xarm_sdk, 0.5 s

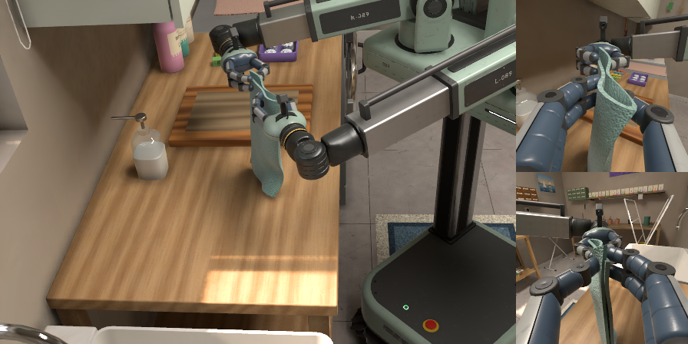R 542 -267 269, 34 94 4, 94 -34 1, 3, tips 0 -9 144, 12 12 147, -12 11 146. L 561 -202 254, -31 -95 0, -95 31 0, 3, tips 0 12 146, 12 -7 148, -12 -8 147. Camera 1302 800 1051, -45 -64 -62, -77 63 -9
right.set_servo_cartesian([541.5, -266.7, 268.7, 13.5, -87.9, -123.2])
right.set_gripper_position(22)
right.move_thumb(0.0, -8.7, 143.6)
right.move_index(11.5, 12.0, 146.5)
right.move_middle(-11.5, 11.4, 146.2)
left.set_servo_cartesian([561.0, -201.6, 254.4, -119.5, -89.7, -168.4])
left.set_gripper_position(20)
left.move_thumb(0.0, 12.4, 146.4)
left.move_index(11.5, -7.3, 147.9)
left.move_middle(-11.5, -8.1, 147.3)

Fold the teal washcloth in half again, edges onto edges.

right.set_servo_cartesian([543.5, -263.5, 267.3, 13.0, -87.9, -122.7])
right.set_gripper_position(76)
right.move_thumb(0.0, -16.2, 145.1)
right.move_index(11.5, 15.0, 146.5)
right.move_middle(-11.5, 15.5, 146.2)
left.set_servo_cartesian([560.9, -201.5, 254.2, -126.7, -89.7, -161.2])
left.set_gripper_position(0)
left.move_thumb(0.0, 0.6, 141.5)
left.move_index(11.5, 2.2, 143.8)
left.move_middle(-11.5, 1.1, 143.3)
